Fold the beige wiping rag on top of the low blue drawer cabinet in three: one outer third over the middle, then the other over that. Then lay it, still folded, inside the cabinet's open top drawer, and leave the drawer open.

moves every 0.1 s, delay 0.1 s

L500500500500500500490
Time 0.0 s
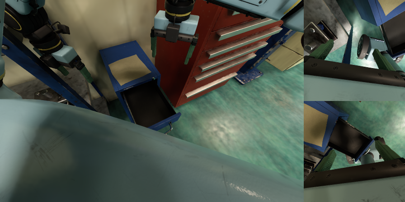C560 R518563337499600500594501467110e579517295 L425581329500600499595500468110e477476309

R504500502 L505500502501499499500
R510500505 L512499505502498498500
R518500509 L521498508504497496500
R524500512 L529498512505496493500
R530500514 L535497520505495491500
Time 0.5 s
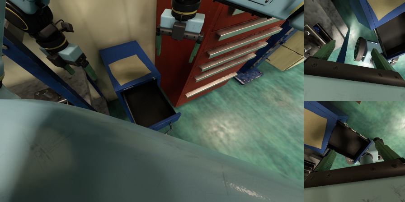C560 R523563340499600500594501467110e581517295 L431580332504600504596497472100e479475307

R536500517 L539496530506495490500
R534500517 L538495536505496490500
R529500515 L533494540504497490500
R522500511 L530495542503498491500
R516500507 L530495542503499491500
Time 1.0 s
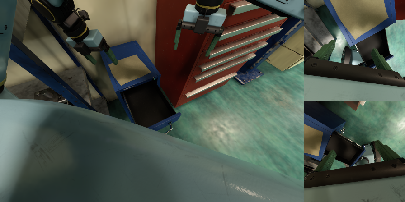C560 R542563349499600500594501467110e589518292 L452578353523596514596481478100e483477306

R510500504 L530495543503499491500
L530494543502500491500
R500500501 L531495542502501492500
L532496542502501492500
L532497541502501492500
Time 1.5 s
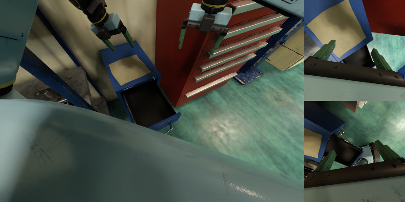C560 R544563350499600500594501467110e590518292 L470575376537591517592467477100e481483313

L532497540502502493500
L534498540502502494500
L534501539503502496500e503527515
L534504538505503497500e506532515
L534507538507504499500e508535512
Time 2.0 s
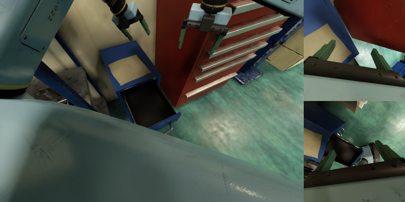C560 R544563350499600500594501467110e590518292 L486574396546587519587460473100e481493320

L530511538510503502500e507534510
L525515538513503505500e505532508
L516514536516502507500
L508513533517502509500
L501511530516501510500
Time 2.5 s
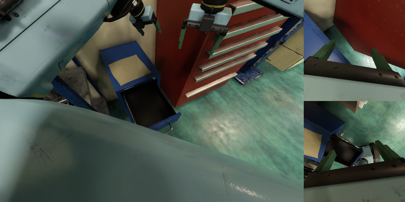C560 R544563350499600500594501467110e590518292 L499581416541584535588474460100e483511326

L496508527515501510500
L493506525515501511500
L493505524515500511500
L494505522515500511500
L494504521515501511500
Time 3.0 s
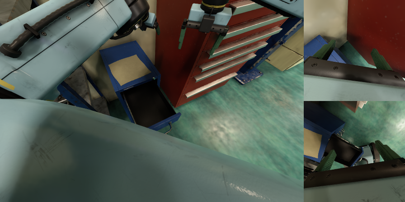C560 R544563350499600500594501467110e590518292 L497585430525579556589503455100e484520327

L495502520515501510500
L496501519515501510500
L497501517514501510500
L498500515514501510500
L498499514514501510500
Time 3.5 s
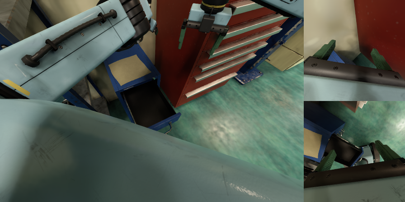C560 R544563350499600500594501467110e590518292 L495586440513564576585533458100e485528327

L499499513514501510500
L499499511515501510500
L499499509515501510500
L498499508514501511500e496509502
L499499506514501511500e495508503
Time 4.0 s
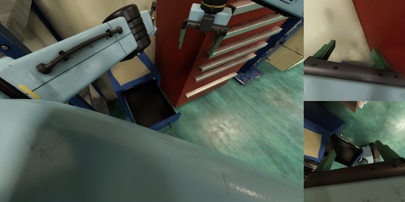C560 R544563350499600500594501467110e590518292 L494585446504543590575559469100e486536326

L500499504515501510500e498513499
L502500501514501510500
L500502499513500509500
L500502497512500509500
L500502496510500508500
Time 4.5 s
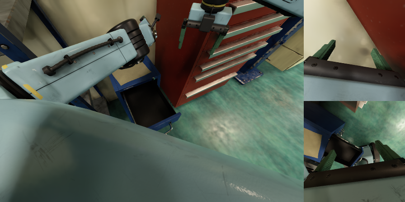C560 R544563350499600500594501467110e590518292 L494585447499517599559580487100e485544325

L499503495509500506500
L499502497506500504500
hold
L500500500
hold
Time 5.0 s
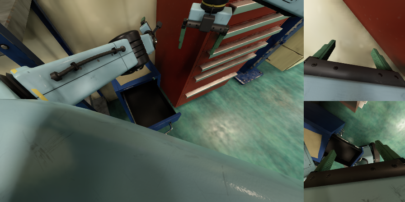C560 R544563350499600500594501467110e590518292 L494585446498508600554584495100e484548324

hold
R500499500 L500498500
R500495500e500494500 L500494500e501494500
R500489500e500488500 L500489500e500489500
R500484500e500484500 L499484500e499484500
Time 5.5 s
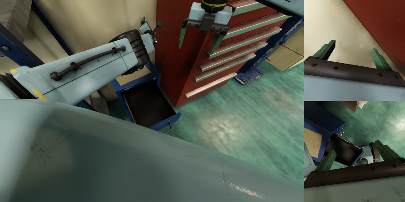C560 R544563350499600500594501467110e590519292 L494585446498508600554584494100e485548324

R500480500e500481500 L500480500e501480500
R500476500e499479500 L500476500e504477499
R500478500e500480500 L500478499e503479499
R500480500e500480500 L500480500e500480499
R500480500e500480500 L500481500e500480500
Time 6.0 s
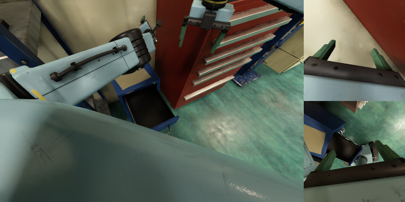C560 R544562350499600500594501467110e590517292 L494584446498508600554584494100e486547324

R500480500e500480500 L499480500e501479500
R500481500e500481500 L500481500e501481500
R500484500e500483500 L500484500e500484500
R500484500e500484500 L500484500e500484500
R500483500e500483500 L500482500e500482500
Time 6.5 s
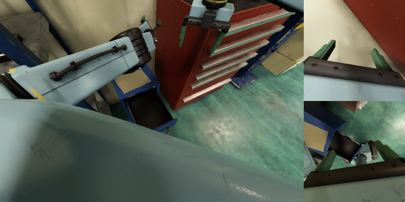C560 R544561350499600500594501467110e589517292 L494583446498508600554584494100e486546324

R500482500e500482500 L500482500e500482500
R500484500e500483500 L500484500e499484500
R500483500e500483500 L500484500e499483500
R500483500e500483500 L500483500e500483500
R500483500e500483500 L500482500e500483500
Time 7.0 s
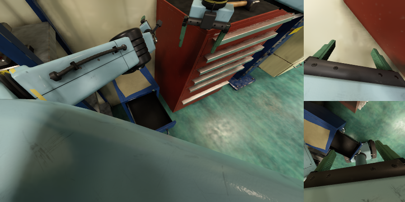C560 R544561350499600500594501467110e590518292 L494584446498508600554584494100e486547324

R500482500e500482500 L500482500e500482500
R500482500e500482500 L500483500e499482500
R500481500e500482500 L499481500e500481500
R500481500e500481500 L500481500e500481500
R500482500e500481500 L501481500e500481500
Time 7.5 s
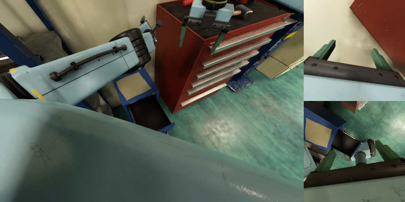C560 R544561350499600500594501467110e590518292 L494584446498508600554584494100e486548324

R500482500e500482500 L500482500e500482500
R500482500e500482500 L499482500e500482500
R500485500e500483500 L500485500e498484500
R500489500e501486500 L500489500e495488501
Re501493500 L500495500e496494501
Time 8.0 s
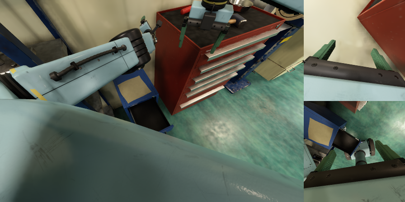C560 R544562350499600500594501467110e590518292 L494584446498508600554584494100e486548324

hold
R500500500
hold
hold
hold
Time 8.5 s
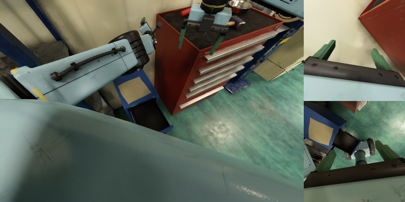C560 R544563350499600500594501467110e590518292 L494586446498508600554584494100e485548324

L499500500
L496501500501500503500
L492502500502500508500
L487504500502501513500
L483505499503501517500
L479505499505501522500
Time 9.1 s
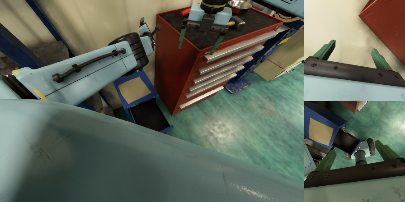C560 R544563350499600500594501467110e590518292 L489587446498505600541591496100e484550324

L476505498506502527500
L475506497506503531500
L477505496507505535500
L479504494508506539500
L482505492509508542500
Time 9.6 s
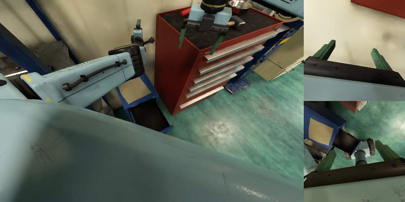C560 R544563350499600500594501467110e590518292 L478589444503495600491599505100e481557323

L488507489509510545500e492524492
L493510487508512547500e492525490
L499513484508515548500e491524490
L503517481508517549500e490523490
L507523477507520551500e490524488
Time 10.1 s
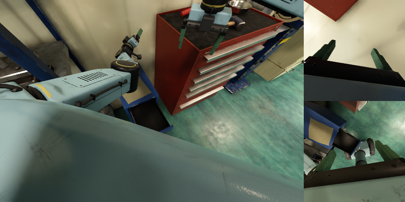C560 R544563350499600500594501467110e590518292 L473594438531494595422556529100e477569319

L511527474506522550500e490524487
L512533470505524549500e490523485
L511537466504526548500e490522484
L509539462503528547500e490522483
L507540459502528545500e491522482
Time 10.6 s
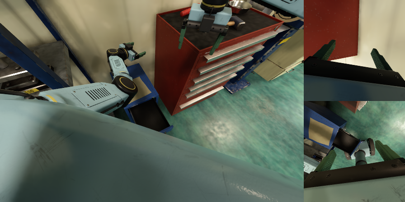C560 R544563350499600500594501467110e590518292 L478611422559531575431471566100e472582311

L504539457500528543500e491520481
L501537456499528540500e490519481
L499534456498528537500e490517481
L498532455497528535500e491516480
L496526458497526532500e492514481
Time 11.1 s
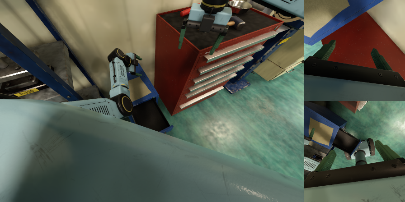C560 R544563350499600500594501467110e590518292 L480632398546577544512445583100e467593300

L495522459496524529500e493513481
L495517462496522526500e493512482
L496514465496520523500e493510483
L497511469496517520500
L497508472497515518500
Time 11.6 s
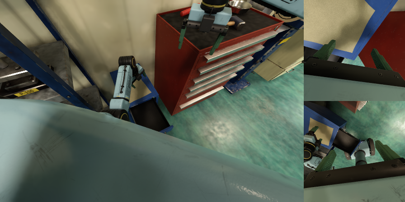C560 R544563350499600500594501467110e590518292 L478643376513596524570474567100e463600289

L498506476497513515500
L499504481497510511500
L499503486498507508500
L499502490499505505500
L500501494499503503500
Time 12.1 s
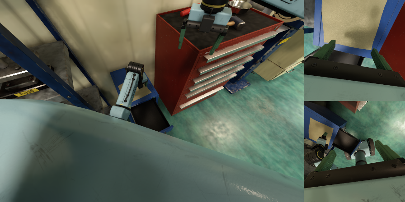C560 R544563350499600500594501467110e590518292 L477646364492598519587497550100e460603283

hold
hold
L500501500
L497505502499499499500
L494511505499498499500
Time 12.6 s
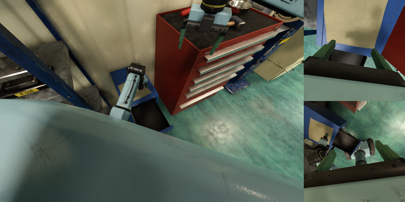C560 R544563350499600500594501467110e590518292 L477646363490598518588500547100e460604282

R500500500 L491518508499498499500
L489523509498497499500
L489524510
L490523510499498499500
L493518508
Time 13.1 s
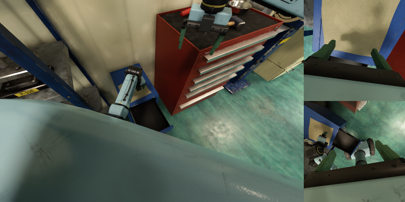C560 R544563350499600500594501467110e590518292 L471658368491598515586500551100e458602288

L496511506
L498505503
hold
hold
L500500500
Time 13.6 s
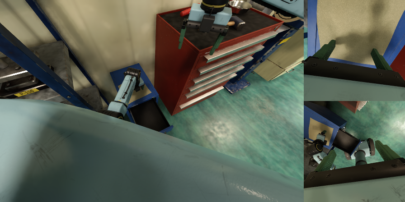C560 R544563350499600500594501467110e590518292 L469662370491599515586500552100e457602289

hold
L500503500
L500505500
L500505500
L500505500
L500506500
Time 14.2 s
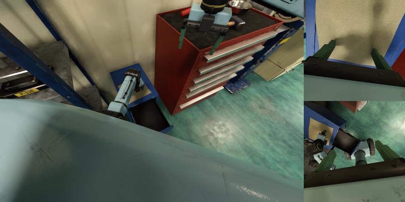C560 R544563350499600500594501467110e590518292 L469664370491599515586500552100e457601289

L500506500
L500506500
L500500500
hold
hold
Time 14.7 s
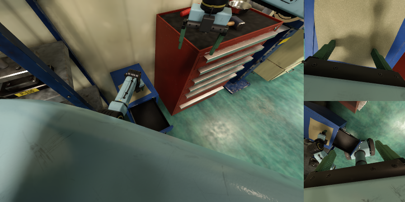C560 R544563350499600500594501467110e590518292 L469665370491599514585501552100e457601290

hold
hold
hold
L502503497501501500500
L504505494
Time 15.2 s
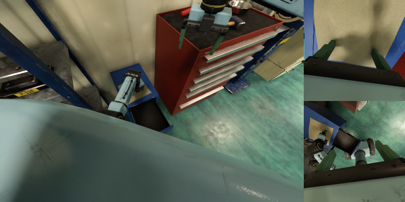C560 R544563350499600500594501467110e590518292 L469665370491599515586500552100e457601290

L509505486500502500500
L513505480499504499500
L515505475500505499500
L516505475500504499500
L513505479500503499500
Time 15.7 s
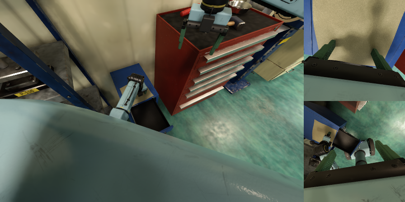C560 R544563350499600500594501467110e590518292 L476665360491598516589501545100e459605280

L509505485500502498500
L505505491
L503505495499500499500
hold
hold
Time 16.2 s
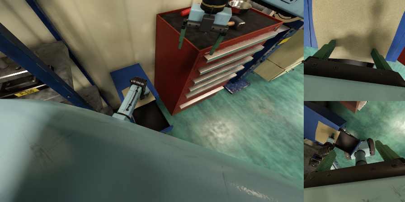C560 R544563350499600500594501467110e590518292 L478665357491598516590501543100e460605277

hold
hold
hold
hold
hold
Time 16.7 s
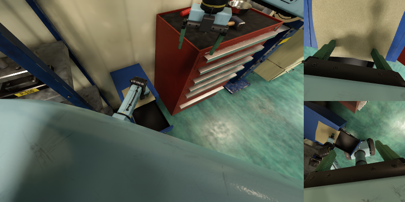C560 R544563350499600500594501467110e590518292 L478665357491598516590501543100e460605277

hold
L501497497
L502489494500501499496
L503481494501504502497
L503481493501507506495
L502489494502511509500
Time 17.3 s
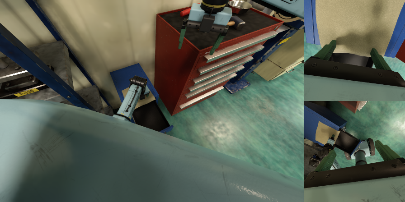C560 R544563350499600500594501467110e590518292 L479661354491598516591502541097e460606275

L501498495502513510496
L500501496502514511500
L500501497502514511495
L501501496502514511500
L501501496502514512496
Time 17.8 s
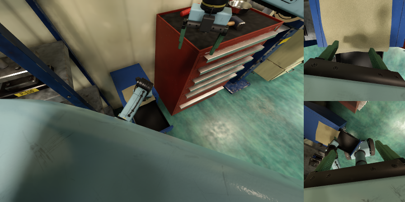C560 R544563350499600500594501467110e590518292 L480658352477594524596519519084e457607273

L501501496502514512500
L501501496502514511496
L501501496502514511500
L501501496502514511495
L502501497502514511500
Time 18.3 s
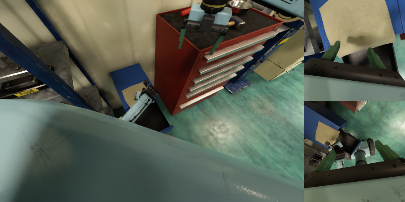C560 R544563350499600500594501467110e590518292 L480658349465587535592540494076e454607271

L502501497502514511496
L501500497502514511500
L502500496502514511496
L503501496502514511500
L502501497502513511495
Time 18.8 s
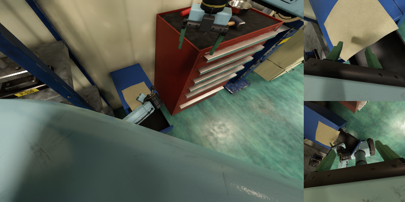C560 R544563350499600500594501467110e590518292 L482659347458577549576559473063e450608270

L502500497502513511500
L503500497502514511496
L503500497502515512500
L503500496502514512495
L503501496502514511500e490500503
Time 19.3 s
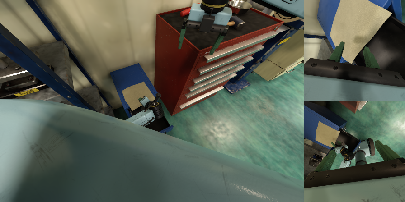C560 R544563350499600500594501467110e590518292 L483659345458564564549576457049e446608270

L503501497502514510500
L503503498503512510500
L502506498504509509500
L501512500506506508500
L498518504508502506497
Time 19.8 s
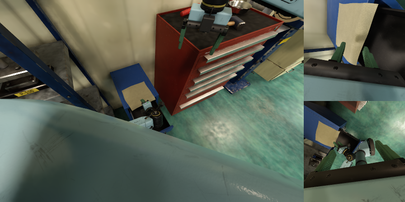C560 R544563350499600500594501467110e590518292 L485661344462552576524585454049e443608271

L495517511507500504500
L492512517505500502500
L491501517
L493492512
L497487507
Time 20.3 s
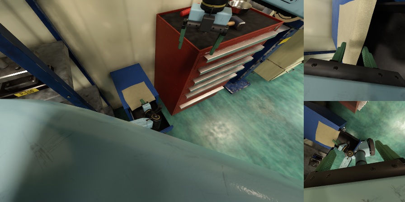C560 R544563350499600500594501467110e590518292 L481666351460542581519591462046e446607275

L499487502
L500491500
hold
hold
hold
